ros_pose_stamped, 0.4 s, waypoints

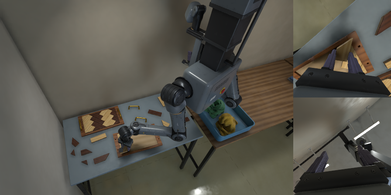R 267 -230 557, 17 13 98, -8 99 -12, 94. L 188 472 59, 0 0 -100, 91 40 0, 38. Camera -336 798 1305, 48 -46 -75, -66 -75 4
right_pose: {position: {x: 0.2670, y: -0.2295, z: 0.5571}, orientation: {x: -0.065, y: 0.087, z: 0.035, w: 0.994}}
right_gripper: {position: 0.0940}
left_pose: {position: {x: 0.1880, y: 0.4721, z: 0.0590}, orientation: {x: 0.545, y: 0.838, z: 0.001, w: 0.001}}
left_gripper: {position: 0.0383}

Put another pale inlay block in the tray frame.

right_pose: {position: {x: 0.2671, y: -0.2293, z: 0.5573}, orientation: {x: -0.065, y: 0.087, z: 0.036, w: 0.994}}
left_pose: {position: {x: 0.1861, y: 0.4536, z: 0.0504}, orientation: {x: 0.564, y: 0.826, z: 0.001, w: 0.001}}
left_gripper: {position: 0.0353}
